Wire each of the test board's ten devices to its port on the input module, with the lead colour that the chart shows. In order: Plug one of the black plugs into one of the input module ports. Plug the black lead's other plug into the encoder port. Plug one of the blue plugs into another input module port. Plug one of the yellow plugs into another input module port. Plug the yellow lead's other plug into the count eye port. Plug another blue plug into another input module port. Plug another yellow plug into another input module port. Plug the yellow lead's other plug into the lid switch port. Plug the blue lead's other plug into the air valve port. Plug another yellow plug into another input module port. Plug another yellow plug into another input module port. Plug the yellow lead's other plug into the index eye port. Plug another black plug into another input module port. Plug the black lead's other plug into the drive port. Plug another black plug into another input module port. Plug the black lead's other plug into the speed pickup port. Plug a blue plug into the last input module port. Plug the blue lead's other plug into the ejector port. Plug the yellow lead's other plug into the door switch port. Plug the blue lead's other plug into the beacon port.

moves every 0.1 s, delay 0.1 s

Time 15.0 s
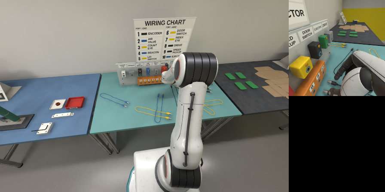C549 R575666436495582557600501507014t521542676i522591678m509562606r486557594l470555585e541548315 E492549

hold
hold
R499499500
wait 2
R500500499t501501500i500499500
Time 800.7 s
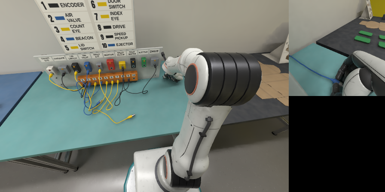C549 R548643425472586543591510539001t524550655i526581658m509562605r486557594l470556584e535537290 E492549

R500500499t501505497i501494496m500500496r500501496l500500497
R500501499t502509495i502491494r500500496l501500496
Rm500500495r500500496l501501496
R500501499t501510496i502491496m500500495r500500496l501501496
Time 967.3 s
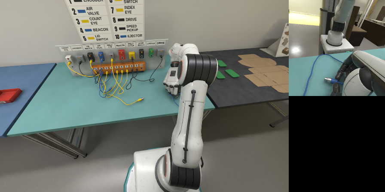C549 R559646376533593481449500414000t524550654i526579657m509561597r486557586l470557578e541556321 E492549

R500500499m500500496r500501496l500500497
Rm500500496r499501496l500501497
Rm500501496r499501497l500501497
hold
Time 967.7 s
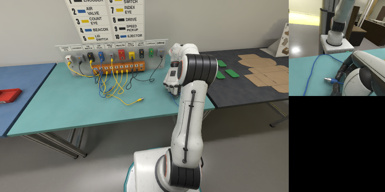C549 R559646376533593481449500414000t524550654i526579657m509562592r486558582l469558574e541556321 E492549

Rm500502498r500502498l500501498
hold
hold
Rm500501499r499502499
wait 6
R500496499
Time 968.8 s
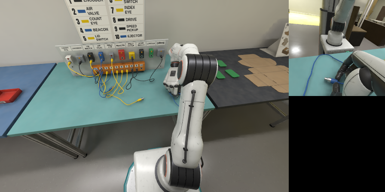C549 R559646376533593481450500414000t524550654i526579657m509564589r485561579l469559572e541556321 E492549

R500493499
R498491498500497500500
R496490496501493500500
R492490494501489500500
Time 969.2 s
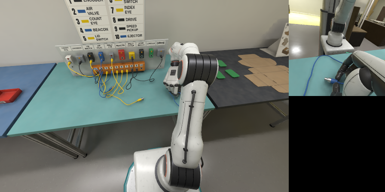C549 R559643376533593482451500413000t524550655i526579657m509564589r485561579l469559572e540555320 E492549

R489491493501485499500
R488493493501483499500
R488493493501483499500
R488493493501484500500
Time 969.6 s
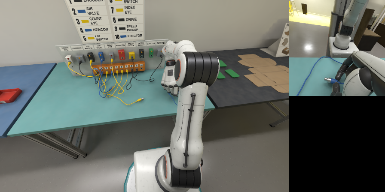C549 R555640374536593491471503404000t524550655i526579657m509564589r485561579l469559572e535550314 E492549

R488493493502484500500
R489492493502484500500
R489492492501483500500
R489493492501483500500
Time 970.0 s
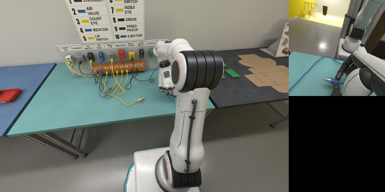C549 R550637372537593504496506400000t524550655i526579657m509564589r485561579l469559572e531545305 E492549

R489493492501484500500
R488494493501484500500
R487495495502484500500
R486495499502484501500
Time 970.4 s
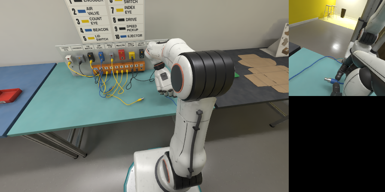C549 R544634369534592517526508404000t524550655i526579657m509564589r485561579l469559572e529540293 E492549

R484495501502484502500
R483496503503484503500
R484497504503484503500
R484496504502483502500
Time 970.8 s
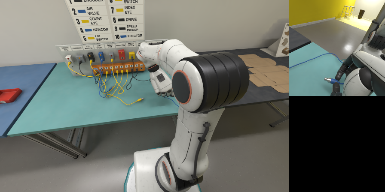C549 R536633371526592528548513413000t524550655i526579657m509564589r485561579l469559572e528538285 E492549

R484495504503484502500
R484495503503484503500
R485496503503483503500
R485496503503483503500
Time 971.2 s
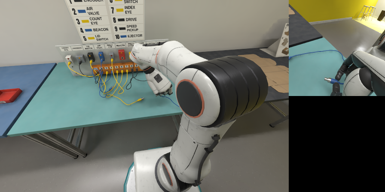C549 R528631373515592537568517429000t524550655i526579657m509564589r485561579l469559572e530537278 E492549

R485496503503483503500
R486496503503484503500
R486496504502484503500
R485496508502483503500
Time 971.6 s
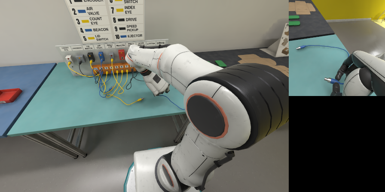C549 R521630375501590543583523449000t524550655i526579657m509564589r485561579l469559572e532536271 E492549

R484498511502483504500
R483499512502484505500
R483499514502484505500
R482500515502484505500
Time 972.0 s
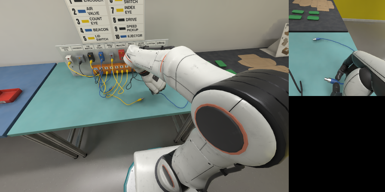C549 R512629380485589543592529472000t524550655i526579657m509564589r485561579l469559572e533536269 E492549

R481500516501484505500
R481500519501484506500
R483500524501485505500
R485504532500490503500
